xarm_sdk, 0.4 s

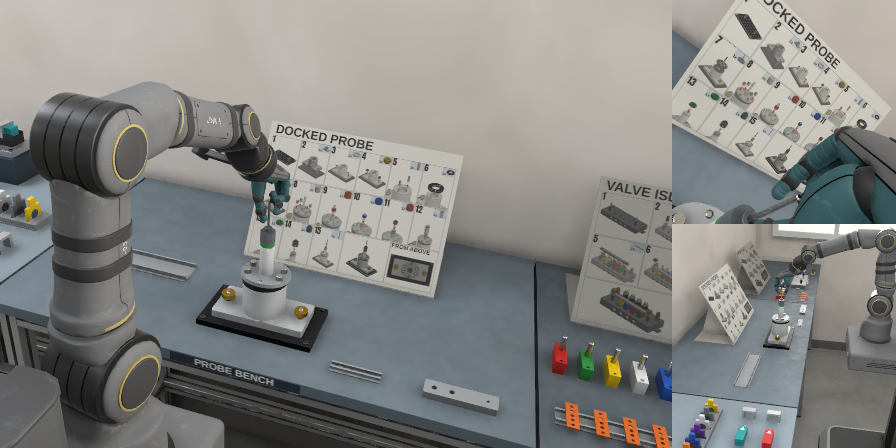R 491 -39 1080, 3 1 -100, 94 -35 2, 11, tips 12 23 105, 13 56 106, 5 37 60. Base. Camera -407 -352 1592, 86 19 -48, 26 -96 9
arm.set_servo_cartesian([491.2, -39.2, 1080.3, 178.6, -1.0, 69.8])
arm.set_gripper_position(112)
arm.move_thumb(12.4, 23.4, 104.7)
arm.move_index(12.9, 56.0, 105.6)
arm.move_middle(5.5, 37.1, 60.2)
base.move(0.0, 0.0, 0.0)

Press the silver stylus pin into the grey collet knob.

arm.set_servo_cartesian([489.3, -38.5, 1116.4, 179.6, -0.3, 69.8])
arm.set_gripper_position(110)
arm.move_thumb(12.5, 23.5, 104.9)
arm.move_index(12.9, 55.7, 105.7)
arm.move_middle(5.5, 37.2, 61.4)
base.move(-0.2, -0.1, 0.0)
